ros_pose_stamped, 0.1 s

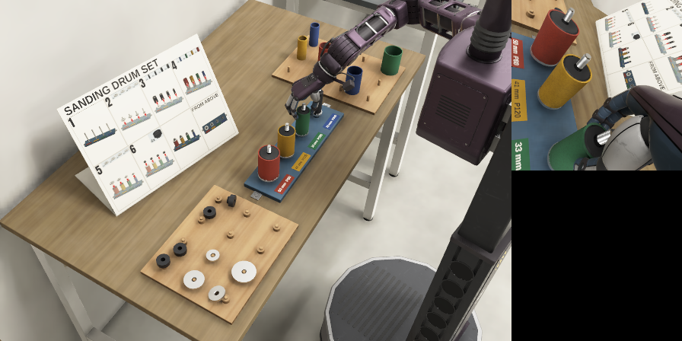R 436 51 88, 1 0 -100, 57 82 1, 32, tips 13 16 105, 20 60 105, 6 61 105, -9 36 47, -18 35 43. Base. Camera -213 974 1107, 44 -50 -74, -75 -66 0
pose: {position: {x: 0.4358, y: 0.0513, z: 0.0876}, orientation: {x: 0.300, y: 0.954, z: 0.001, w: 0.006}}
gripper: {position: 0.0317}
thumb: {thumb_x: 0.0127, thumb_y: 0.0163, thumb_z: 0.1046}
index: {index_x: 0.0199, index_y: 0.0602, index_z: 0.1054}
middle: {middle_x: 0.0056, middle_y: 0.0609, middle_z: 0.1052}
ring: {ring_x: -0.0085, ring_y: 0.0361, ring_z: 0.0473}
little: {little_x: -0.0181, little_y: 0.0352, little_z: 0.0429}
base: {forward: 0.0000, left: 0.0000, turn_left: 0.000}

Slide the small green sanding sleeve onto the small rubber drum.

pose: {position: {x: 0.4359, y: 0.0514, z: 0.0873}, orientation: {x: 0.300, y: 0.954, z: 0.002, w: 0.005}}
gripper: {position: 0.0388}
thumb: {thumb_x: 0.0127, thumb_y: 0.0113, thumb_z: 0.1047}
index: {index_x: 0.0200, index_y: 0.0643, index_z: 0.1054}
middle: {middle_x: 0.0056, middle_y: 0.0650, middle_z: 0.1053}
ring: {ring_x: -0.0086, ring_y: 0.0351, ring_z: 0.0476}
little: {little_x: -0.0183, little_y: 0.0342, little_z: 0.0439}
base: {forward: 0.0000, left: 0.0001, turn_left: 0.000}
